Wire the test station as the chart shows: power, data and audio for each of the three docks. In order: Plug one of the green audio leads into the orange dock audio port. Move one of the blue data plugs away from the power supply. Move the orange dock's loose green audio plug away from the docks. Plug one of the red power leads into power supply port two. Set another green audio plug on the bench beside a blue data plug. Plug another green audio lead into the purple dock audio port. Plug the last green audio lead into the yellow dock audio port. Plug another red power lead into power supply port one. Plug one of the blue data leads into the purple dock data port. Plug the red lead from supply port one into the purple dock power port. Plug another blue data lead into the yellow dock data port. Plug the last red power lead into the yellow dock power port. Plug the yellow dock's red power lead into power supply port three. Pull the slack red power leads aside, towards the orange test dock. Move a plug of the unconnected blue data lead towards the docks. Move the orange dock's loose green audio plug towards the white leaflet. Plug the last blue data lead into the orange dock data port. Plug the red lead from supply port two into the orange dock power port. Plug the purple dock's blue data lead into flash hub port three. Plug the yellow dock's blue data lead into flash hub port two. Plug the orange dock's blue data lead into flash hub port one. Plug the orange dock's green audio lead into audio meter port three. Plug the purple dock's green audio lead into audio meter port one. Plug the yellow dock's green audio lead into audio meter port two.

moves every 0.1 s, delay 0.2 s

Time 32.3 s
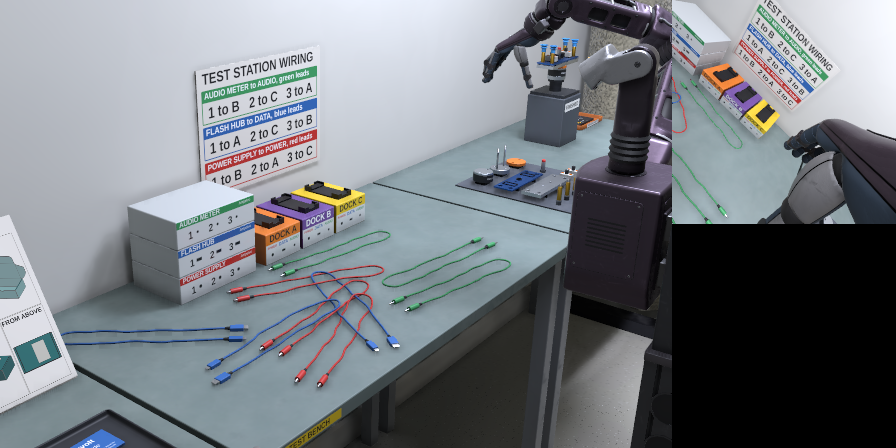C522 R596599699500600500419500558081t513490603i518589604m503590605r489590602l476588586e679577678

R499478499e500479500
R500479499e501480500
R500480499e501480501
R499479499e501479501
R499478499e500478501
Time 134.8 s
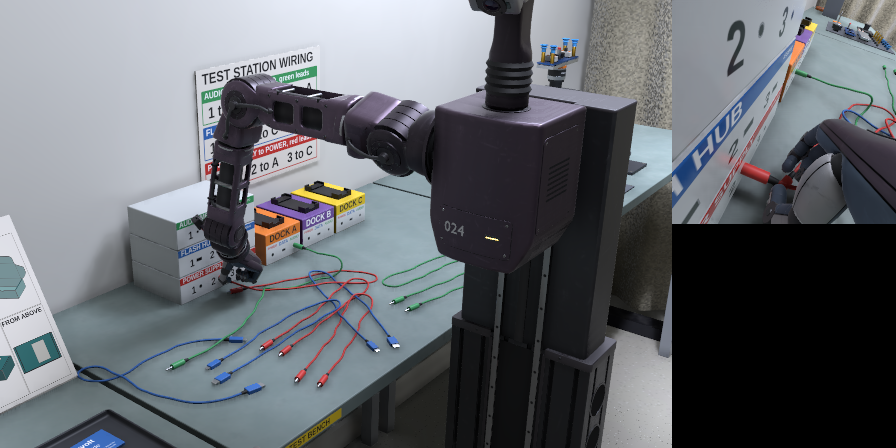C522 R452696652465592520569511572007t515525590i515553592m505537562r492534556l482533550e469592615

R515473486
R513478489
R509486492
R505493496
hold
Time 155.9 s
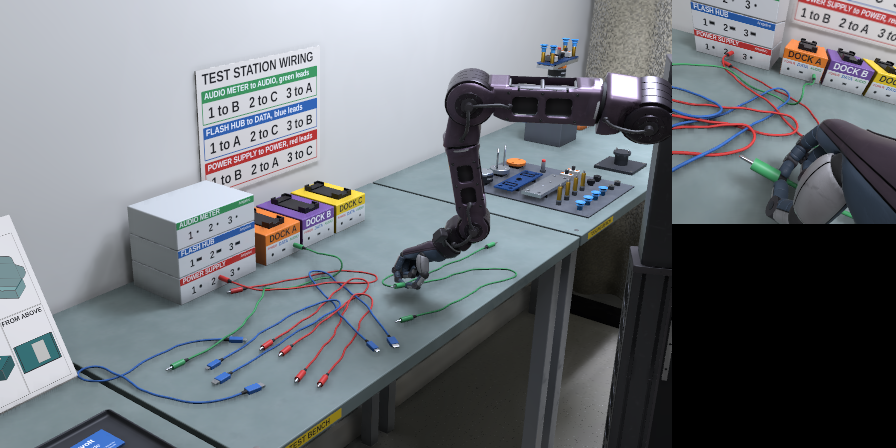C522 R540694645466589470435500576000t515530590i516545591m506537554r492536548l482534544e567592632

hold
hold
hold
B501498497
B506493488
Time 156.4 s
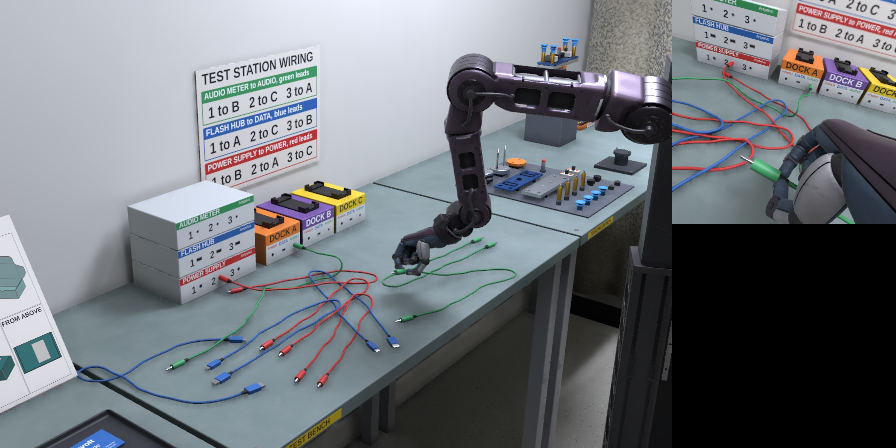C522 R540688645466589470434500576000t515530590i516545591m506537554r492536548l482534544e567586629

B513486475
B519478462
R498501498 B525471451
B529465442
B532461434
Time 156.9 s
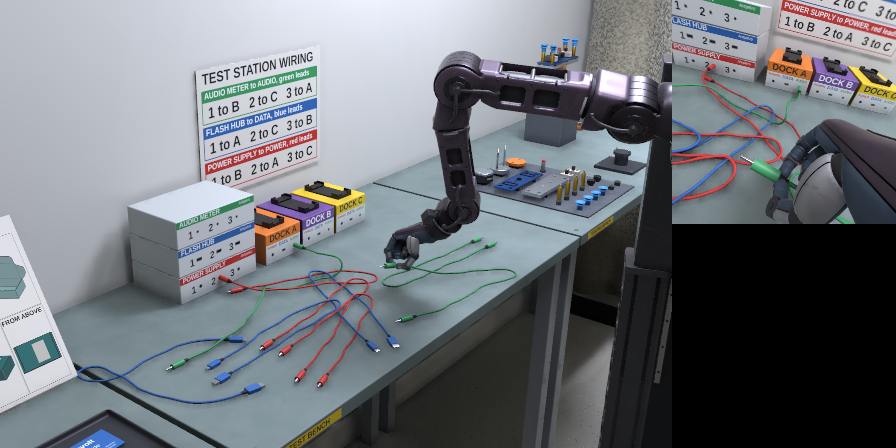C522 R536688651464589472440500580000t515530590i516545591m506537554r492536548l482534544e561586634

B535458428
B536456426
B536455425
B535456427
B533460431
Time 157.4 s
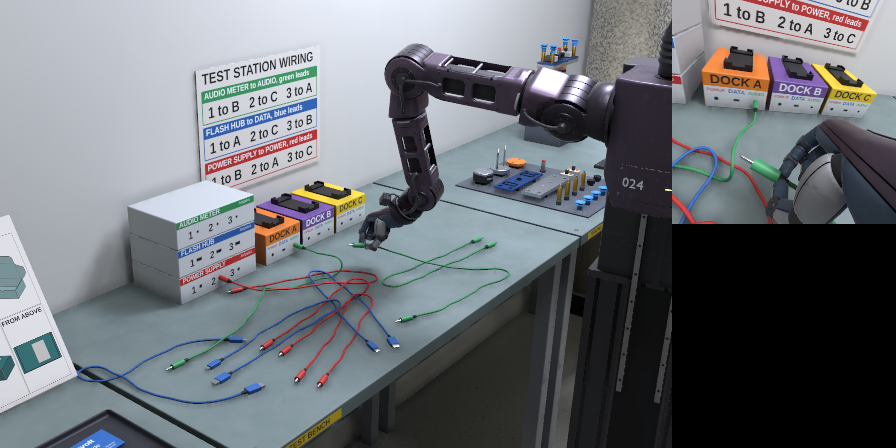C522 R520688681458589484464500593000t515530590i516545591m506537554r492536548l482534544e542586655

B530464438
B527468445
B522474457
B516482469
B509490481
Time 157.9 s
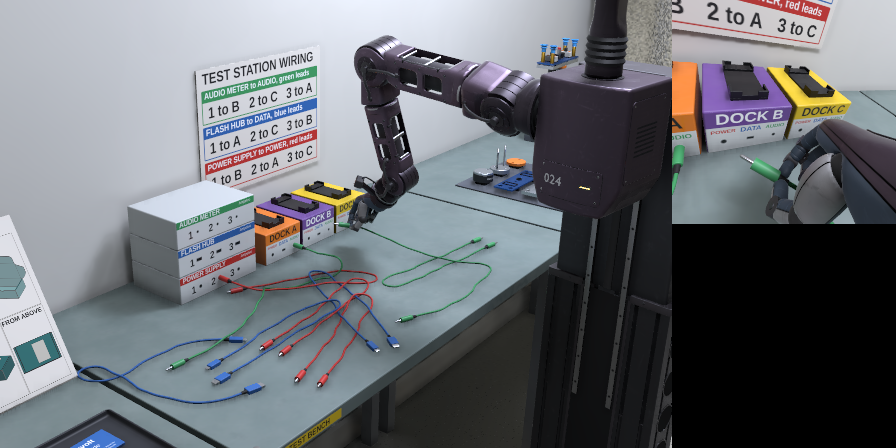C522 R514689709455589494487500599000t515530590i516545591m506537554r492536548l482534544e528586680

hold
hold
hold
hold
hold
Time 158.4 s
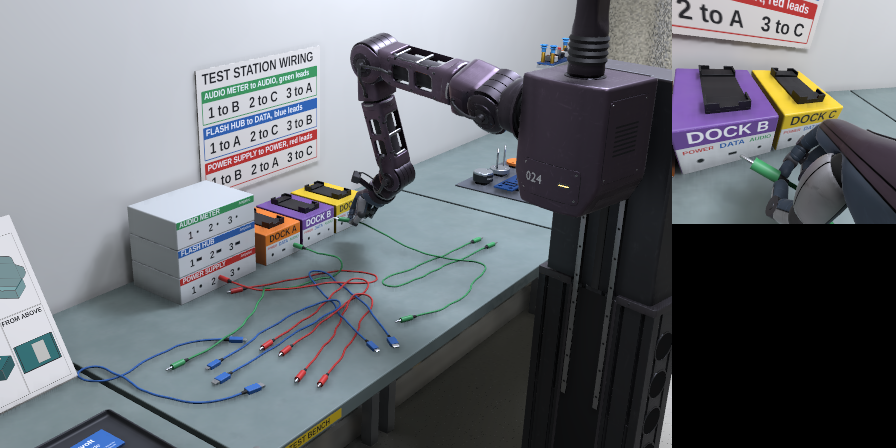C522 R514688715455589496492500600000t515530590i516545591m506537554r492536548l482534544e526586687

hold
hold
R501499498500502500500
R502499498500504500500
R502499498499507499500
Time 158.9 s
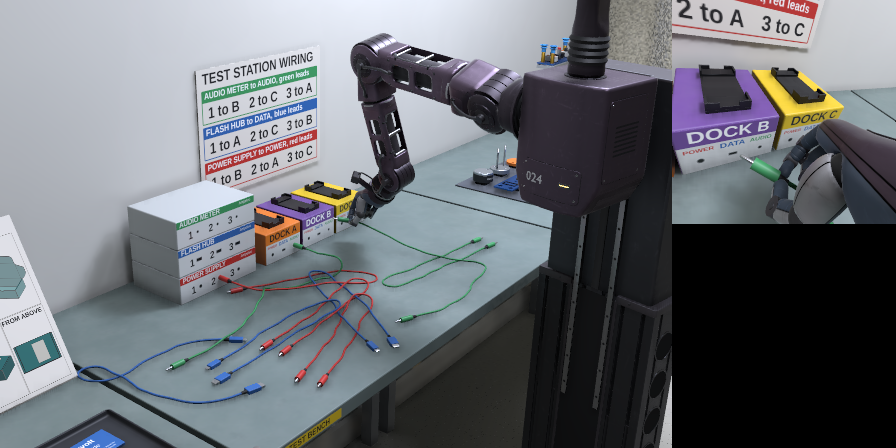C522 R514688715455589496492500600000t515530590i516545591m506537554r492536548l482534544e526586687

R503499497499510499500
R504498496498513499500
R506498496498516498500
R506498496498518498500
R506498496498518499500
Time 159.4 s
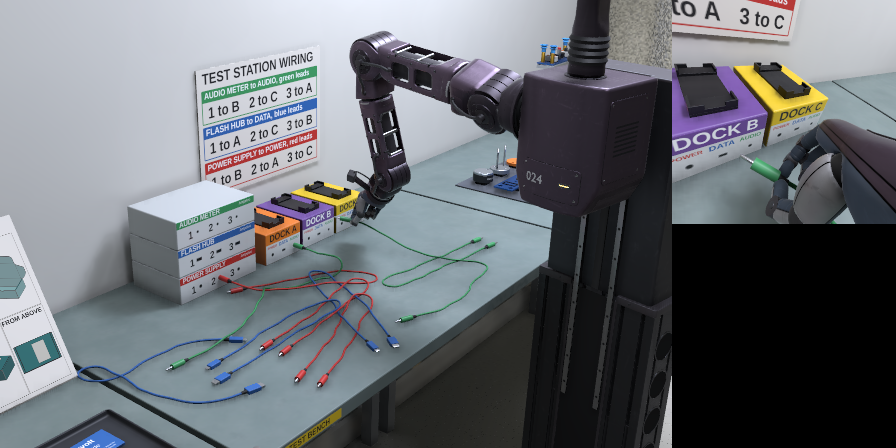C522 R515688714456590502509503600000t515530590i516545591m506537554r492536548l482534544e526585686

R506498496497518499500
R507498496497518499500
R506498496497518499500
R506499496497518499500
R504500497497517499500
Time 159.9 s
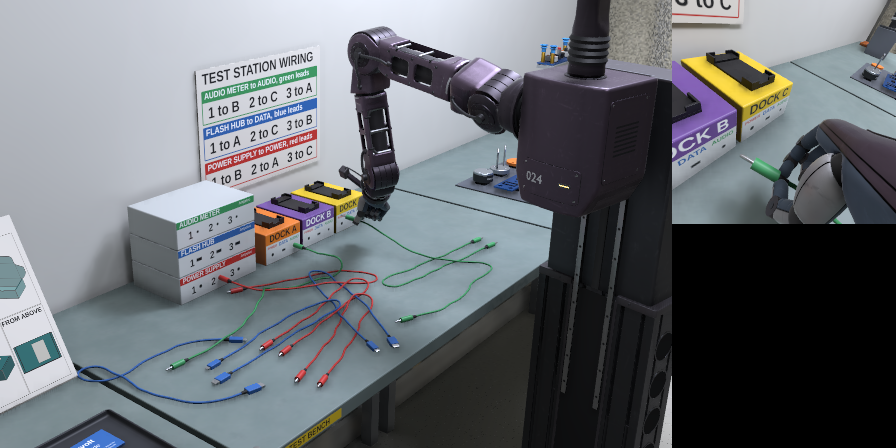C522 R519687713460591511541507591000t515530590i516545591m506537554r492536548l482534544e525582684

R503503498498515500500
R500507501498512500500
R497512503499509500500
R493516506499505500500
R491519507
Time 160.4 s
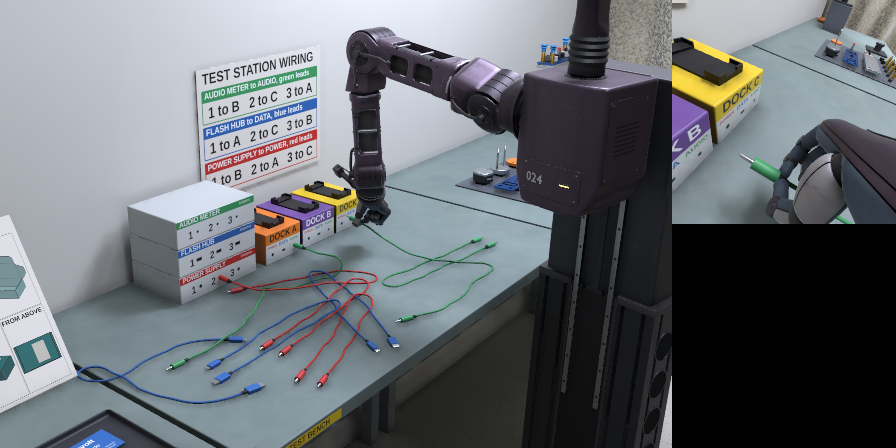C522 R520690713464592517563510577000t514530590i516545591m506537554r492536548l482534544e524582683

R491518508
R492515506t501505498i501495498r499500499
R494510504t501504498l500501500
R497506502i500496498
R499503501t501505498i500496498
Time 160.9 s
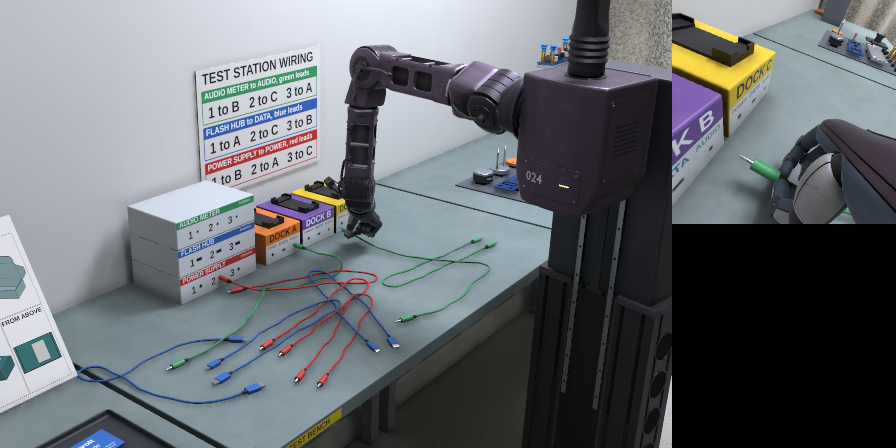C522 R515698717465592518565511575000t514530590i517544591m506537554r491536548l482534544e526591687

hold
R500499499
hold
hold
R498500500
R496501502501501500500
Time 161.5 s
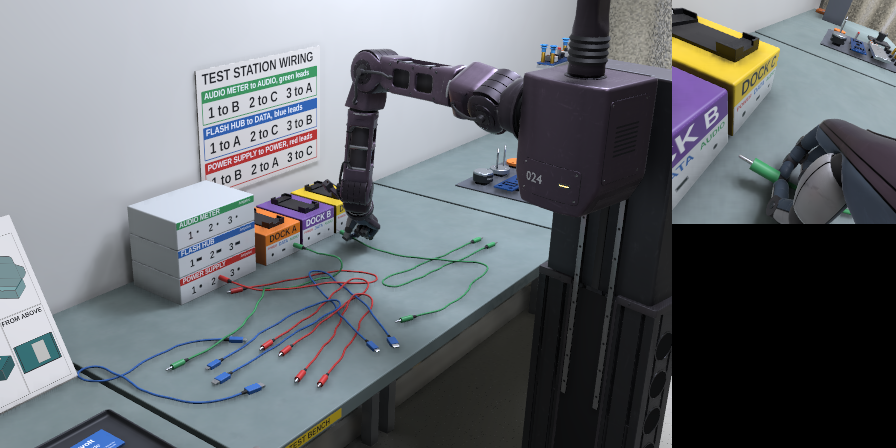C522 R515700717465592518565511575000t514530590i516544591m506537554r491536548l481535544e526593688

R493502505
R491503506500502500500
R492502506
R493500505
R495499504
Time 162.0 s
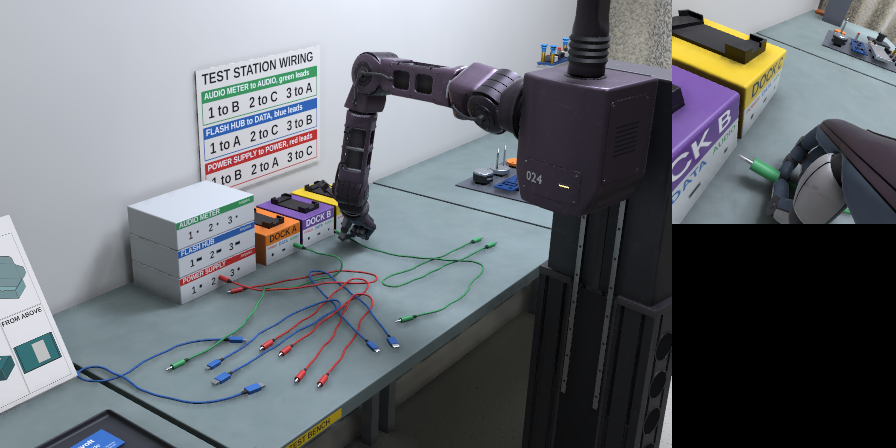C522 R512701719465592519567510574000t514530590i516544591m506537554r491536548l481535544e527595688

R495500502
R496500501
R498499501
Ri501495497
R499499500t501506498i501494497
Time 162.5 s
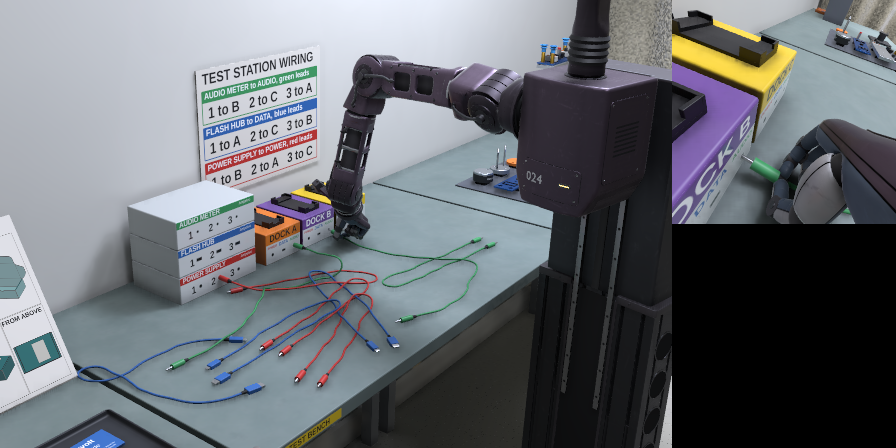C522 R509701722465592519567510573000t514530590i516544592m506537554r491536548l481535544e527596688

Rt501507497i501493496m500501499l500500499
Rt501508496i501492495r500501499
Rt502510495i502491494
R498498500t502514492i502487491
R497496500t502515491i502485489
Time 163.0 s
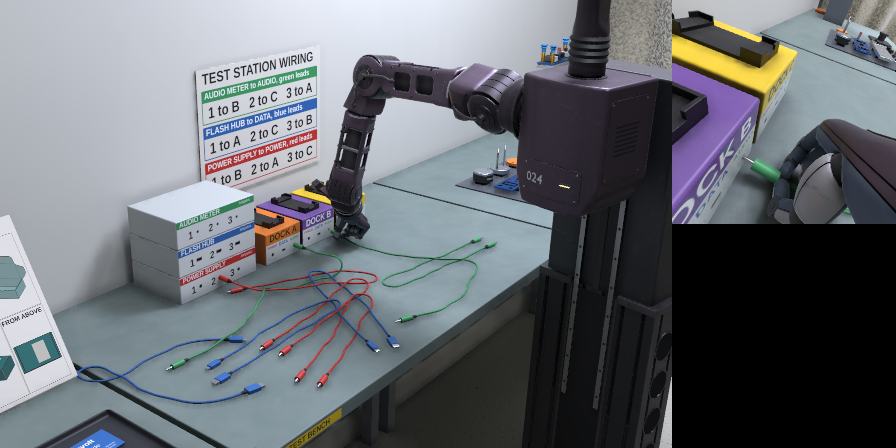C522 R509701722465592519567511573000t514531590i516545592m506538553r491536547l481535543e527596689

R498495500
R498494501
R497494502
R496495503
R494496504
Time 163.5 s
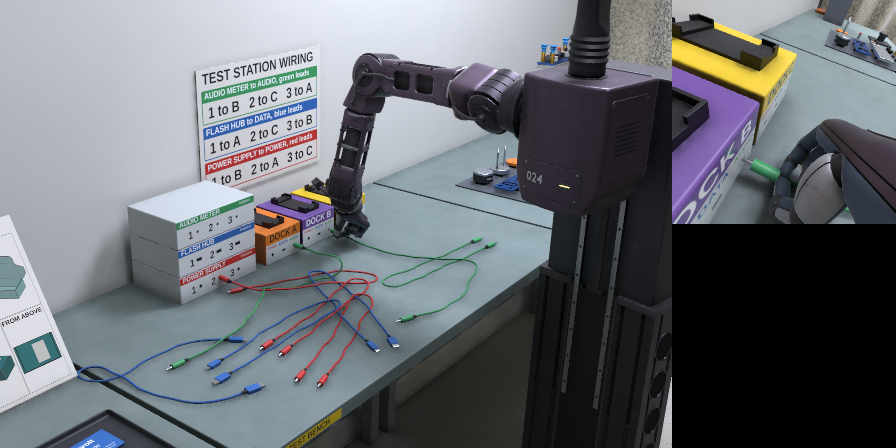C522 R509700722465592519567511573000t514532589i516545592m506538553r491536547l481535543e527595688

R493497504
R492498504
R490498505
R489498505
R491498503
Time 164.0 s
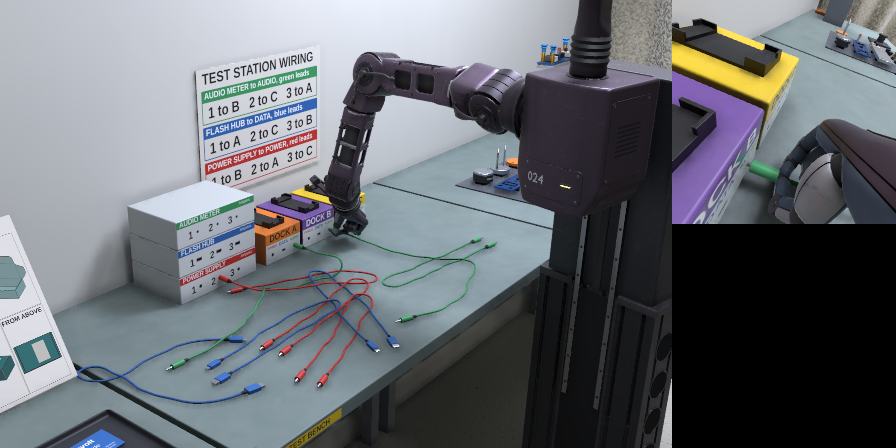C522 R508699723466592518567511573000t514532589i516545592m506538553r491536547l481535543e527595688

hold
R493498502
hold
hold
R494498501t504513493
R496498500t504511495i503486491
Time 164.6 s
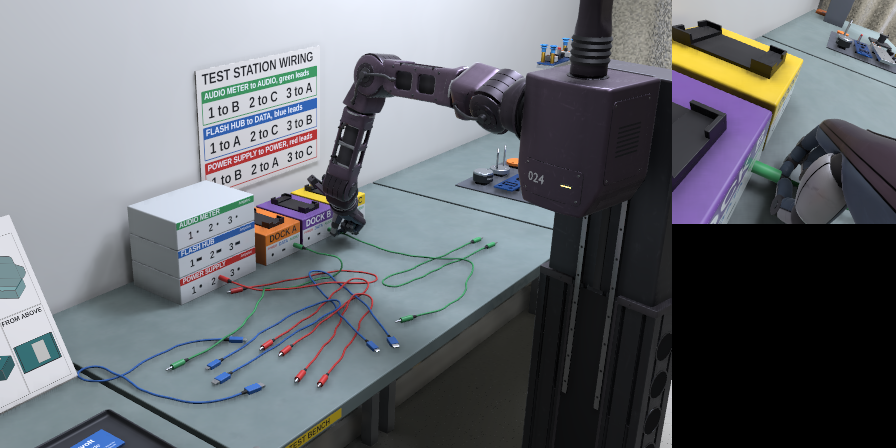C522 R507699724466592519567511573000t512532589i516545592m506538553r491536547l481535543e527595688

R498498499t504510495i503487492
R501498498t504509496i503488493
R502498497
R503498497t503509496i503489493
Ri502489493
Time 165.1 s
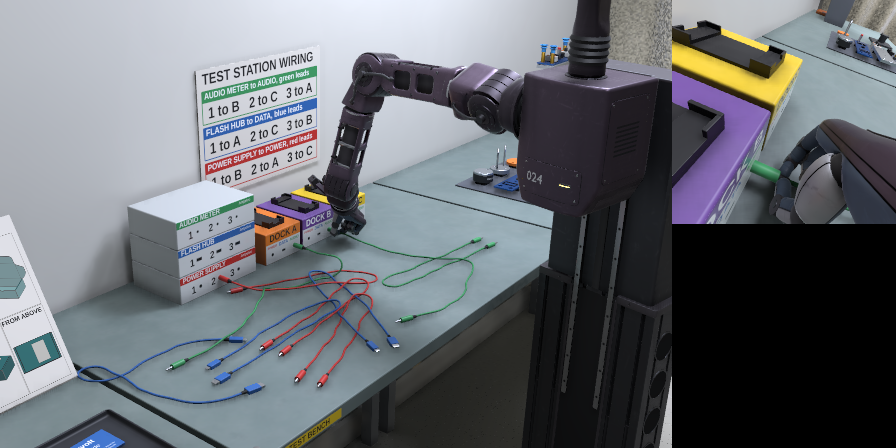C522 R507699724465592519567511573000t513532590i516545593m506538553r491536547l481535543e527595688

Rt502509496
Rt501508496i502491494
Rt501509495i502490493
hold
Rt501508496i502492494m500499501r500500501l501500501
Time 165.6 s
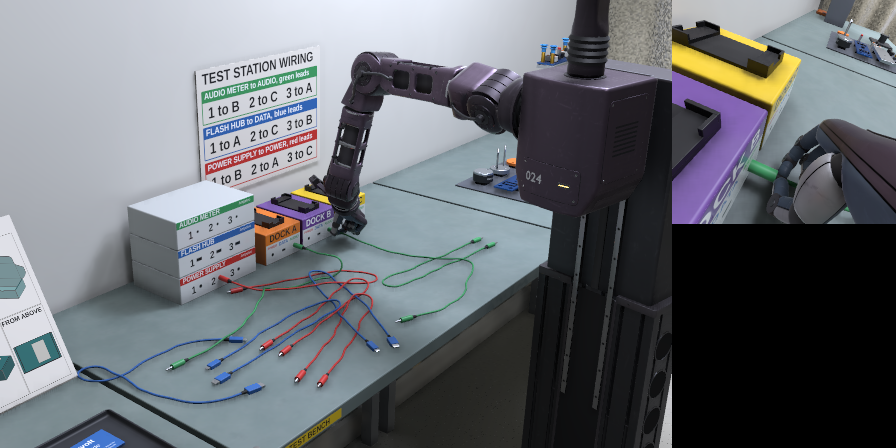C522 R507699723465592519567511574000t515532590i516545593m506538553r491536547l481535543e527594688

Rt501502498i501498497m500499504r500498503l501498502
Rt500496500i499506499m500499507r500498506l500499504
Rt500494500i499508500m499499508r500498506l500499504
Rt500494500i499509500m500499504l500499503
Ri499505500m500500503r500499503l500500501
Rt500499500i500501500r500500502l501500501
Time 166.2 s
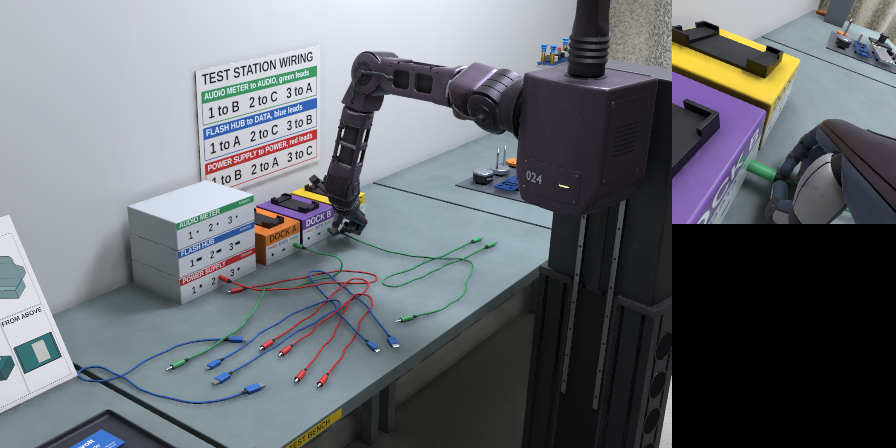C522 R508699723465592519567511573003t515527590i515551591m505536560r491534553l481534547e527594688

Rl501500501
hold
Rl500500501
Rl500500501
Rl500500501
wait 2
R501496498
R503491497
R507483494
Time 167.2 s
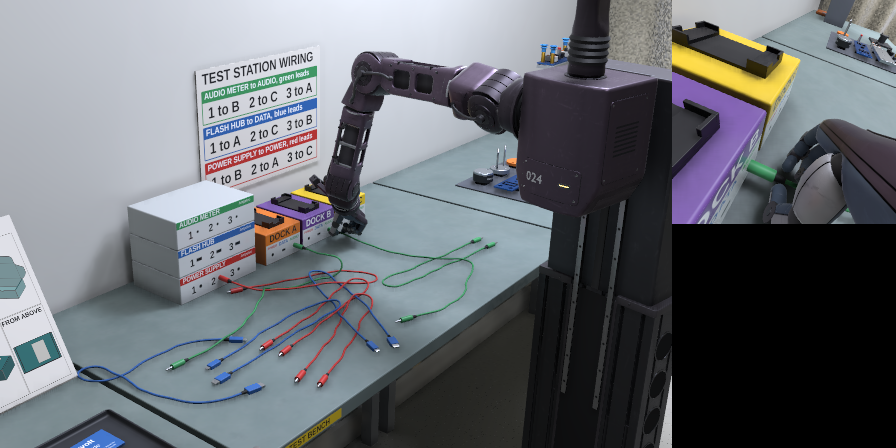C522 R508699723465592519567511573007t515525590i515553591m506537562r491534555l482533549e527594688

R511476491
R514472488
R516472486
R513477488
R509484492
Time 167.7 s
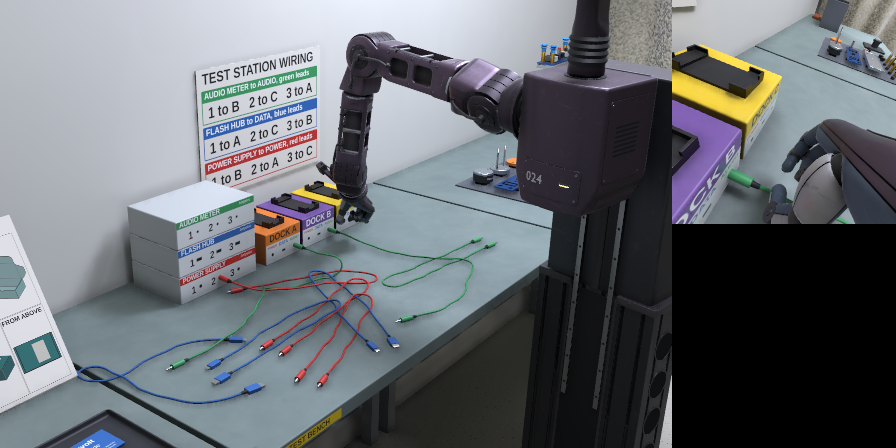C522 R512689719465592519567511574007t515525590i515553591m506537562r491534555l482533549e524584684

R505492496
hold
hold
hold
B496499500
B485497500
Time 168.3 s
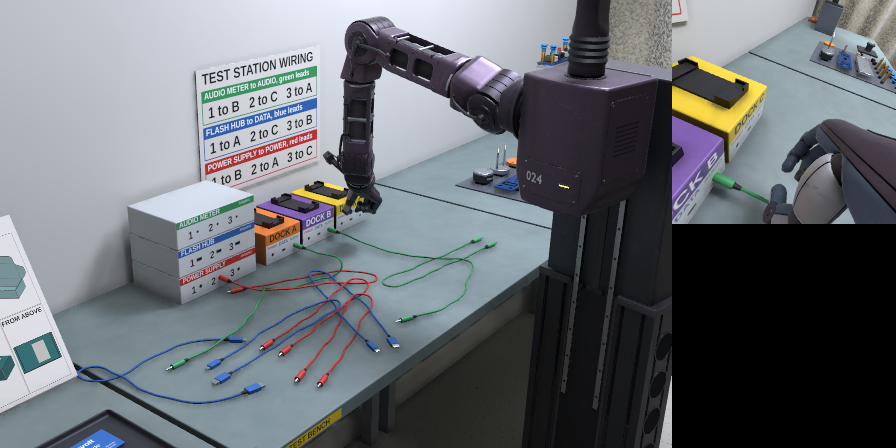C522 R515683717465592519567511574007t515525590i515553591m506537562r491534555l482533549e523576681

B471493500
B458490501
B451489501
B450489500
B454490500
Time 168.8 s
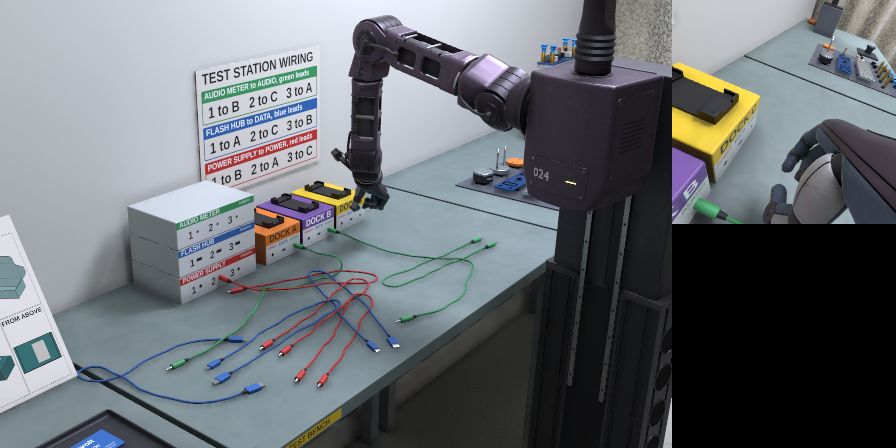C522 R522683725465592519567510574007t515525590i515553591m506537562r491534555l482533549e530576690

B464492501
B478495501
hold
hold
hold
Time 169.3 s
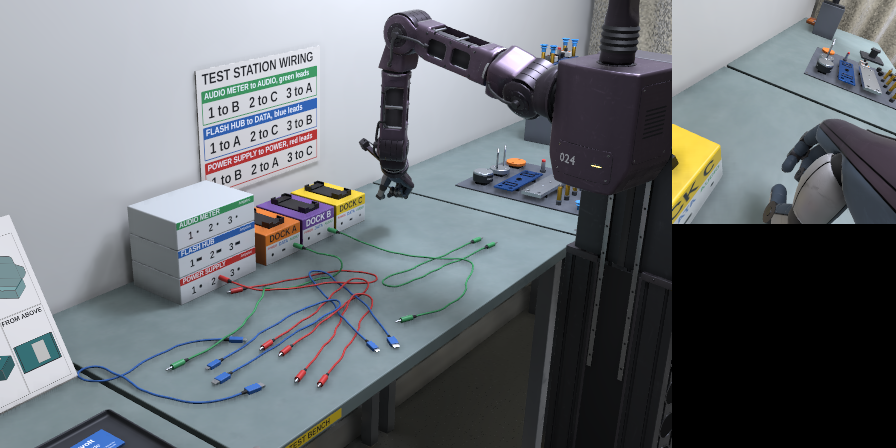C522 R537683744465592518567511574007t515525590i515553591m506537562r491534555l482533549e544576707

hold
hold
hold
hold
hold
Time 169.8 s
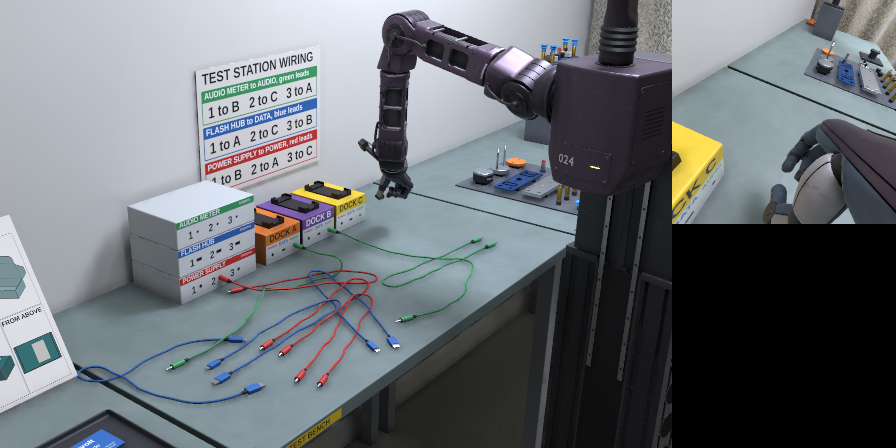C522 R536683743465592519567510574007t515525590i515553591m506537562r491534555l482533549e544576707

hold
hold
hold
R502499500500501500500
R504495501501506501500
R510490502503513503500e505494503
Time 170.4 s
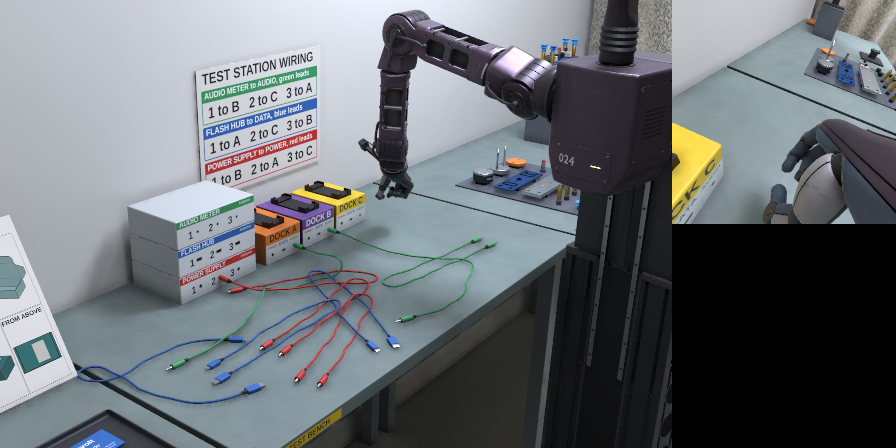C522 R536683743465592519567511574007t515525590i515553591m506537562r491534555l482533549e544576707

R517485503504521505500e509490506
R526482503504530505500e512487508
R534479500504537505500e515485509
R543480493504542504500e519485511
R549481485503547502500e522486513
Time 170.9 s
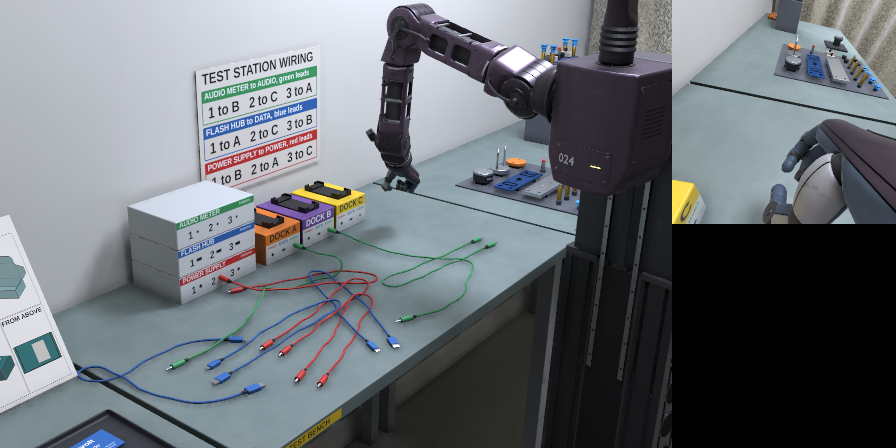C522 R543677745467589533584512552007t515525590i515553591m506537562r491534555l482533549e547572708

R553484476501549500500e525488515
R552486467498549498500e528490517
R547489461496546496500e528494517
R540491457494542494500e526498516
R531492458493536493500e522501514
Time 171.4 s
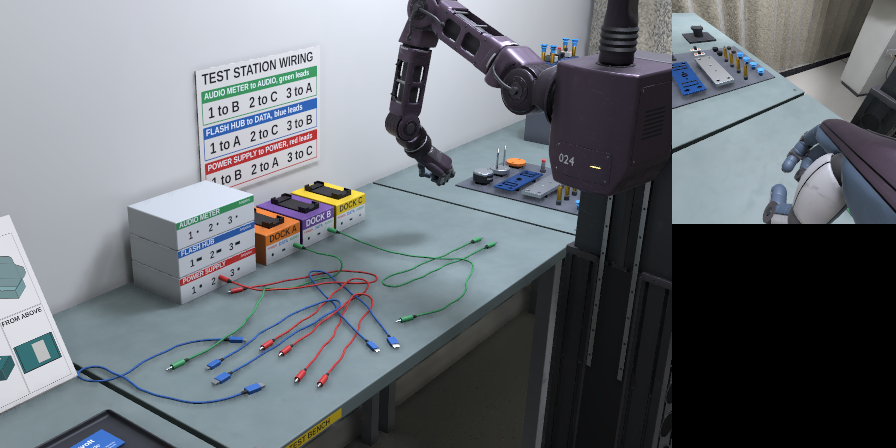C522 R568668737500586550596514476007t515525590i515553591m506537562r491534556l482533549e558564715

R521494464493528494500e518502511
R513495474495520496500e513503508
R506497485497510497500
hold
R500500498499501500500
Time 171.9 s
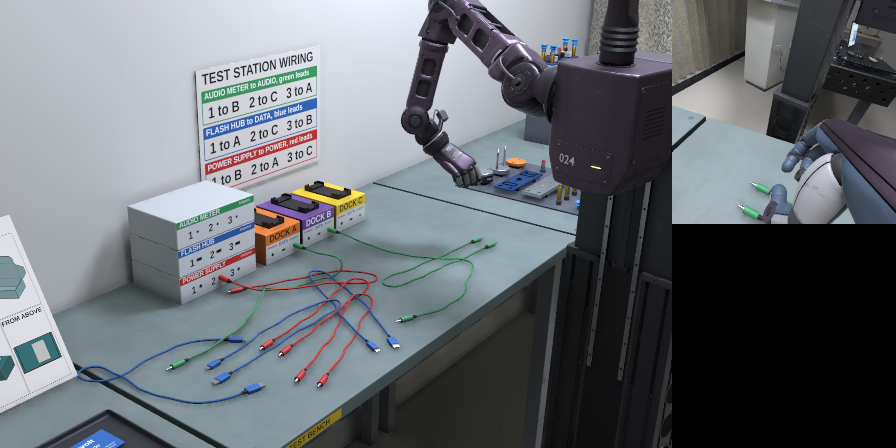C522 R583665718532589532568502426007t515525590i515553591m506537562r491534556l482533549e569563721

hold
R501500499500500500500
hold
R500503498
R500509499i500501500
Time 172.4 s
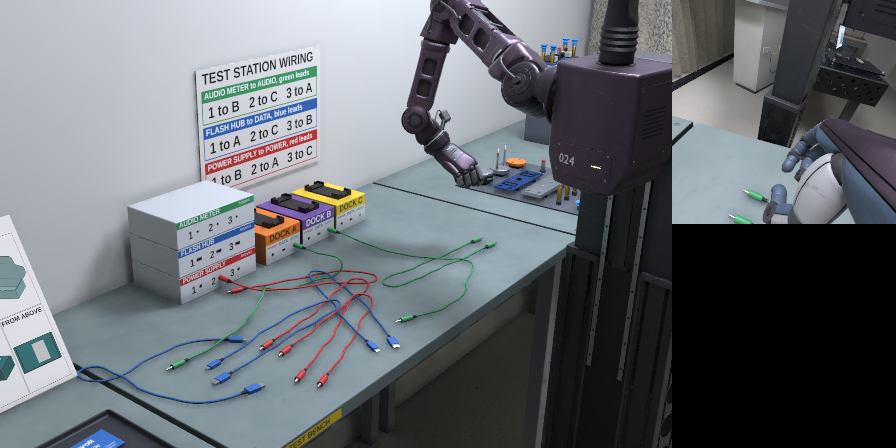C522 R584665717534589529565500424007t515525590i515553591m506537562r491534556l482533549e570564721

R500517499
R500524499t500499500
R500533498
R500538499
R500539499
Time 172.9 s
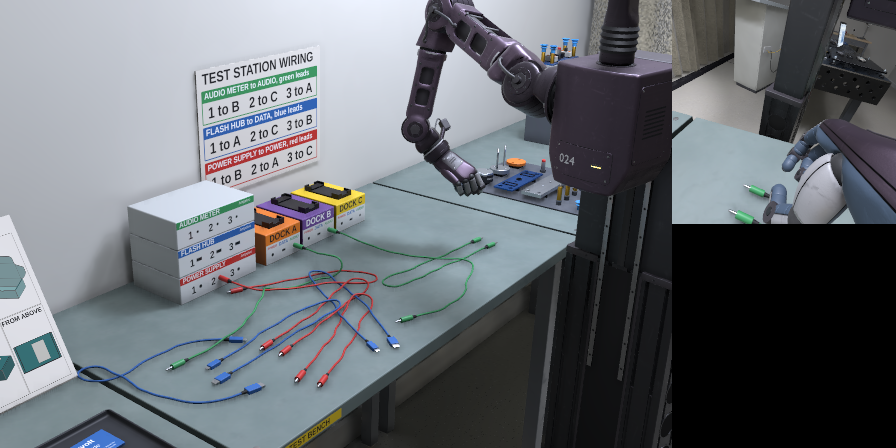C522 R584671717535589529565500424007t515525590i515554592m506537562r491534556l482533549e566569722

R500537499
R501531498
R500524498
R500515499
R500509499
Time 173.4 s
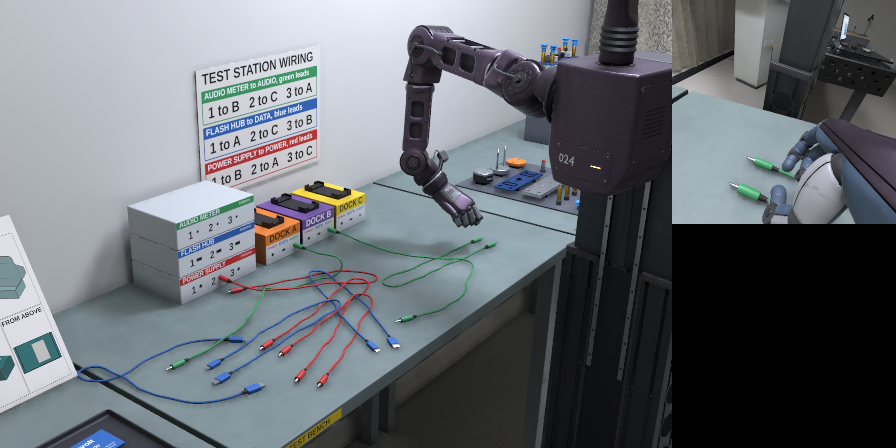C522 R584689717535589529565499424008t514525590i515554592m506537562r491534556l482533549e558587722

R501504499
hold
hold
hold
R502503499501499500500
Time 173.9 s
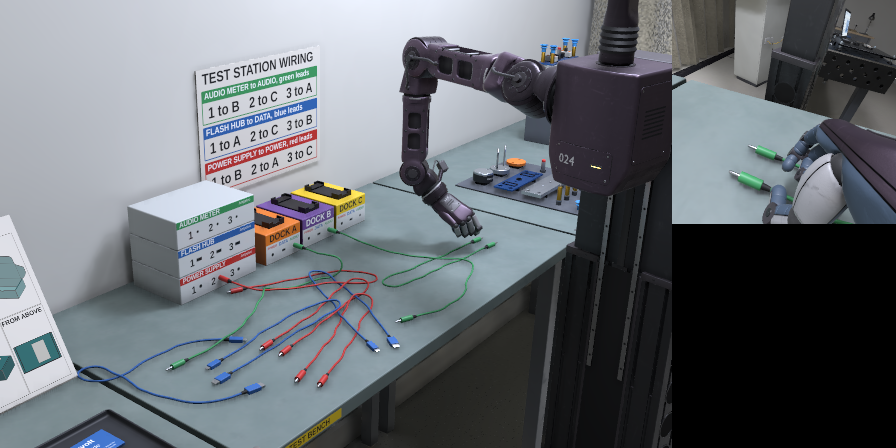C522 R584695717534589529565500424008t514525590i515554592m506537562r491534556l482533549e556592721

R504506500501498500500
R507510501500497500500
R508513501500497500500
R506514500
R504513500
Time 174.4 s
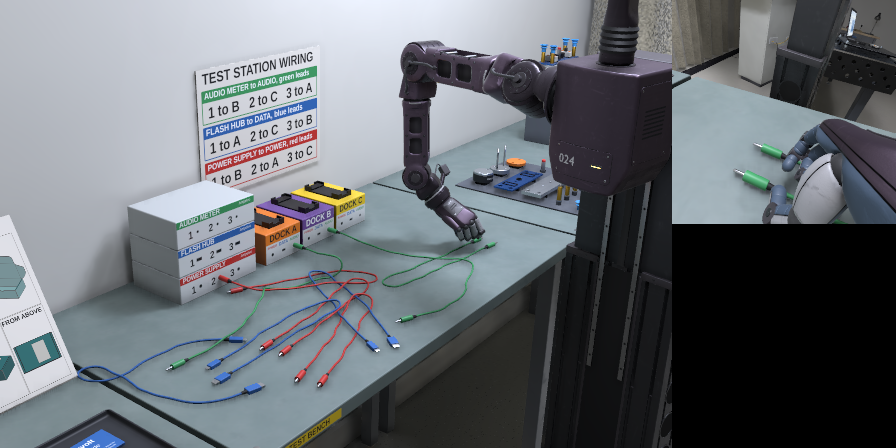C522 R586698718534589531568500426008t514525590i515554592m506537562r491534556l482533549e555594720

R501509499500499500500
R501506499
hold
hold
Rt500505501i500495501
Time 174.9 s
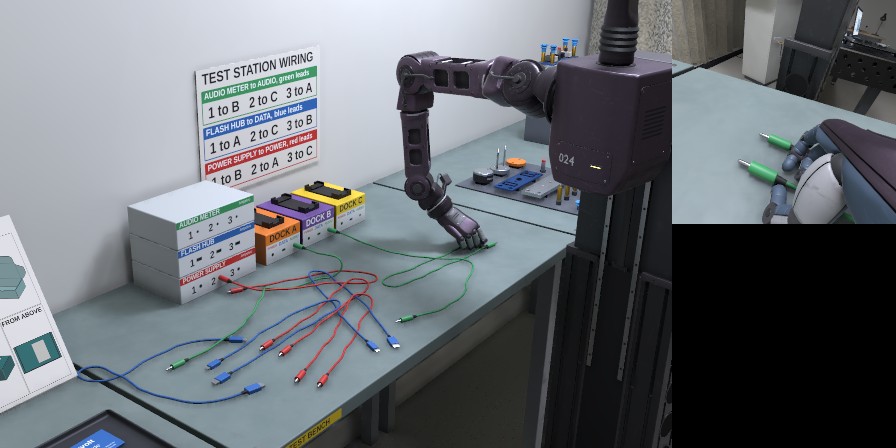C522 R587703718533589531569500428008t515525590i515554591m506537562r491534556l482533549e552600718

hold
Ri500495500
Ri501495500
Ri501495500
R500500499t500502500i501495500
Rt499503500i500495499
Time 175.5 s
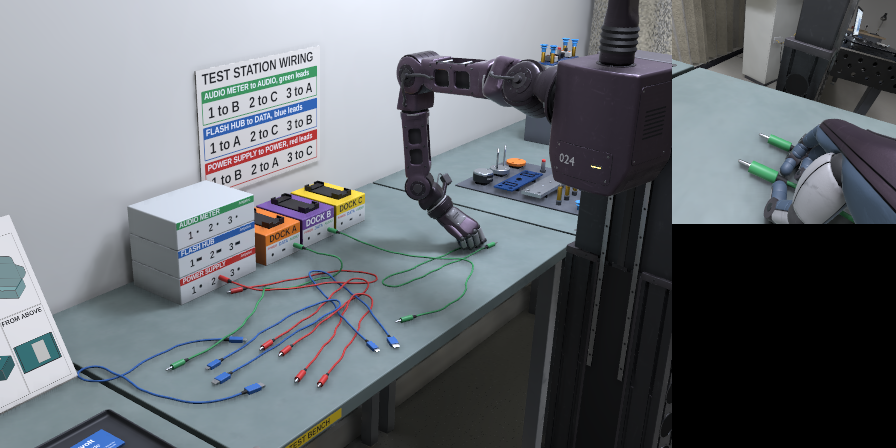C522 R587703718533589532569500428001t515529591i515549592m506537562r491534556l482533549e552600718

Rt500500499i500498499
Rt500503498i501497498m500500499r500500499
Rt500506497i501494496m500500497r500500497l501500498
Rt500504498i501496498
R500500499t500503499i500497499m500500497
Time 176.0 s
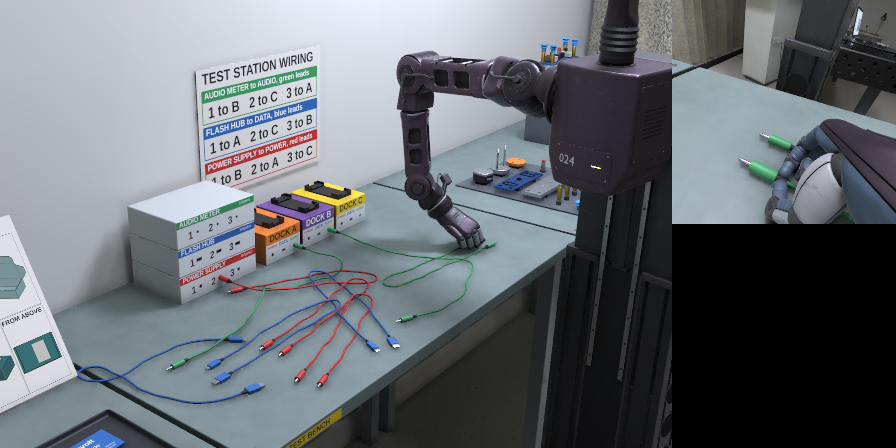C522 R587703718533589531569500428000t515529590i516545592m506537562r491534555l482533549e552600718

Rm500500497r500500498l500500498
R500501499
Rr500501498
Rl500501499
R500500499t500504498i501496498m500500499
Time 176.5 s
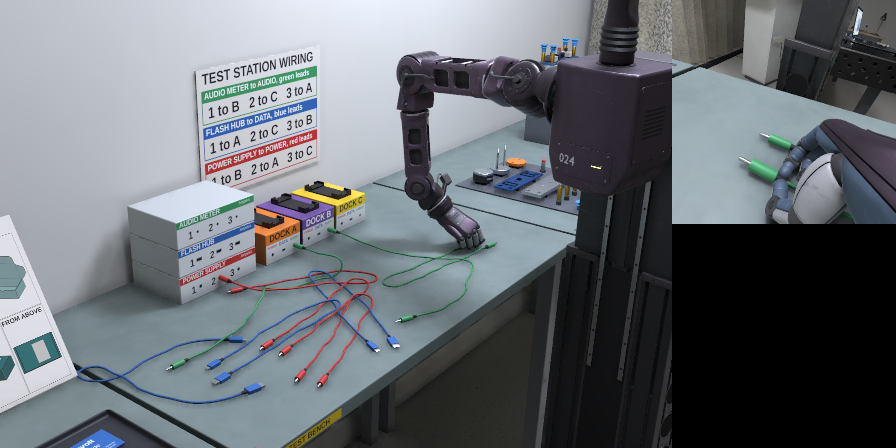C522 R587703718533589532569500428000t515530590i516544591m506537557r491534552l482533546e552600718

Rm500501498r500501498l500501499
Rt500505498l500500499
hold
Rt500504499
Rt500503499
R501499499t500505498i501495497
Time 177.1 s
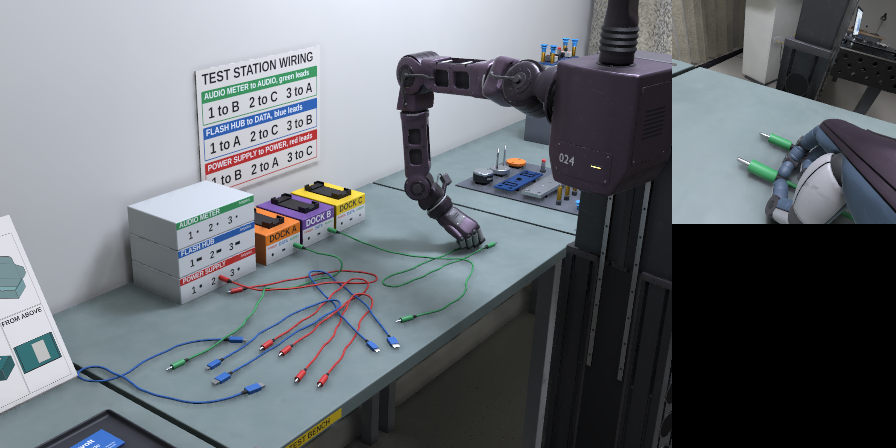C522 R587703718533589531569500428000t515530590i516544591m506538555r492535549l482534545e552600718

R501497499t500507497i501493496m500500499r500500499l500501499
R500492499t500505498i500496498r500501498
R500485498i500496498
R500477498m500500499
R500471499
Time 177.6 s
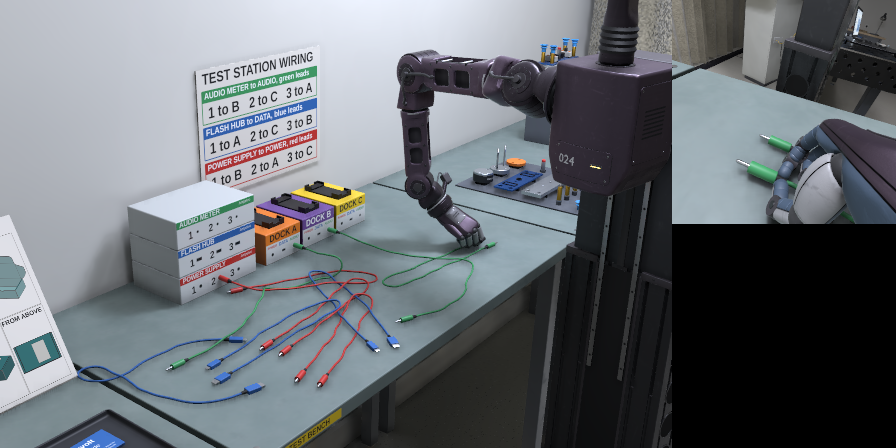C522 R587702718533589532569500428000t515530590i516544591m506538554r492536548l481535544e553599719

R501472499
R501478499i501495497
R500487499
hold
hold
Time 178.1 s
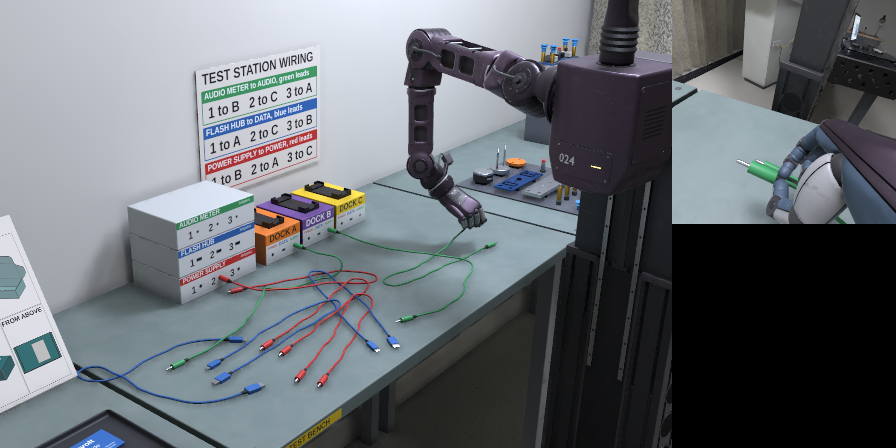C522 R587690718533589532569500428000t514530590i516544592m506538553r492536547l481535543e558586722

hold
hold
R499499499501499500500
R497499500501496501500
R493499501500493501500
R490499502500489501500
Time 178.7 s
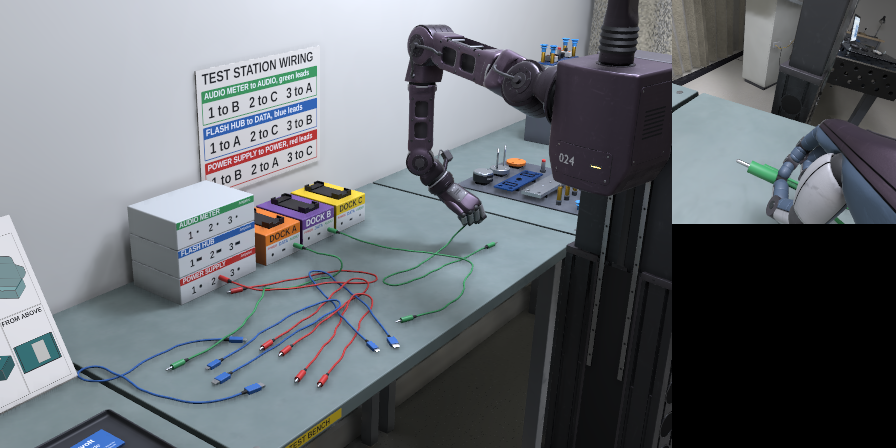C522 R587689718533589532569500428000t514530590i516544591m506538553r492536547l481535543e558585722

R487499503500486501500
R485499504500483501500
R483498505500482501500
R483498505501481501500
R483498505501481502500
